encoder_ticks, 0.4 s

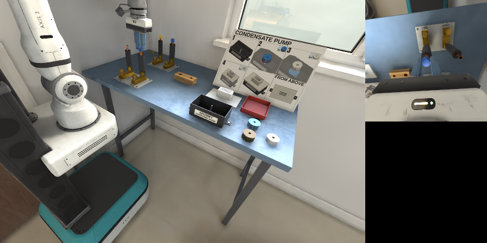R joints 5 -6 119 0 67 -5, 411 -33 972, 0 0 -100, 0 100 0, 21. Torso joints 335. Camera -177 -624 1222, 67 36 -64, 54 -84 9
2108,1984,3401,2047,2809,1989,21,335

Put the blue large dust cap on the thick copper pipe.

2108,1984,3406,2047,2803,1989,19,335
